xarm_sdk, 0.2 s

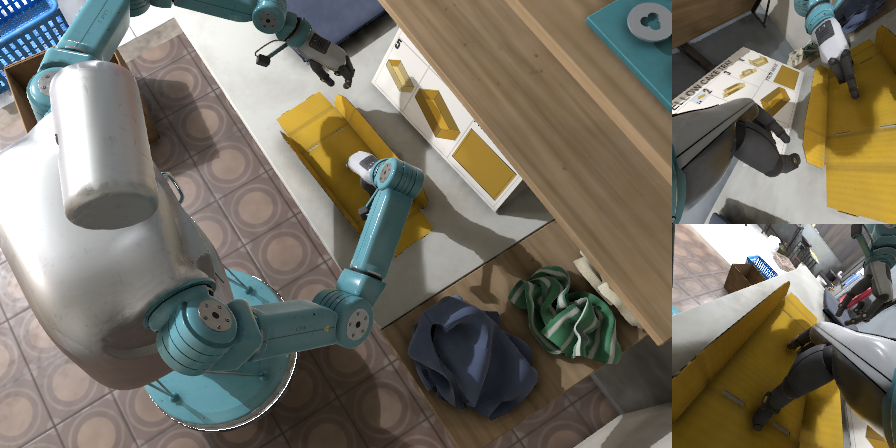R 499 -40 810, 1 0 -100, -1 100 0, 78, tips 15 -17 120, 15 108 123, 6 44 74. L 574 167 880, 13 -19 -97, -58 78 -23, 11, tips 16 -27 123, 16 -63 124, 7 -44 73. Base. Camera 173 -546 2155, 16 32 -93, 83 -55 -5
right.set_servo_cartesian([499.1, -39.6, 809.5, 180.0, 0.3, -179.5])
right.set_gripper_position(686)
right.move_thumb(14.7, -16.6, 119.5)
right.move_index(15.2, 108.1, 122.6)
right.move_middle(6.0, 43.7, 74.2)
left.set_servo_cartesian([574.4, 167.1, 879.6, -166.6, -0.7, -143.5])
left.set_gripper_position(102)
left.move_thumb(15.6, -27.0, 123.2)
left.move_index(16.0, -63.3, 124.2)
left.move_middle(6.6, -43.7, 73.0)
base.move(0.0, 0.0, 0.0)

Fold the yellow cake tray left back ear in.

right.set_servo_cartesian([499.9, -44.0, 797.6, 182.6, -0.1, -180.2])
right.set_gripper_position(556)
right.move_thumb(15.1, -15.9, 120.4)
right.move_index(13.2, 104.2, 123.6)
right.move_middle(6.1, 43.2, 74.7)
left.set_servo_cartesian([580.7, 172.5, 849.9, -165.1, -0.1, -147.5])
left.set_gripper_position(131)
left.move_thumb(15.3, -23.8, 124.2)
left.move_index(15.6, -67.7, 125.0)
left.move_middle(5.7, -43.7, 73.9)
base.move(0.0, 0.1, 0.0)
